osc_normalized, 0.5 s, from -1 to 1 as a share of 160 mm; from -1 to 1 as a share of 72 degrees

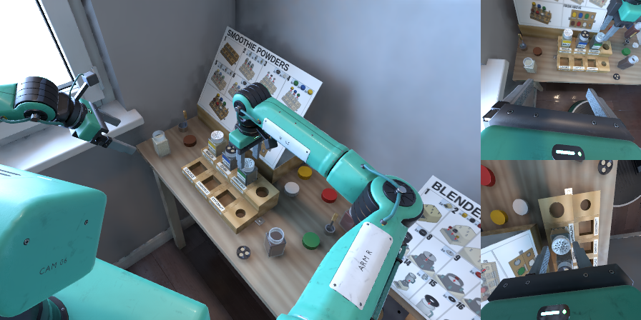R 627 -40 960, 0 0 -100, -89 46 0, 48. L 490 261 1066, 50 -37 -79, -60 -80 0, 110. Base. Camera 64 -219 1624, 62 22 -75, 36 -93 2

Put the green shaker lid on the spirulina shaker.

[-0.069, -0.157, 0.094, -0.001, -0.003, 0.217, 0.05, 0.000, 0.000, 0.000, 0.000, 0.000, 0.000, -1.00, 0.000, 0.000, 0.000]
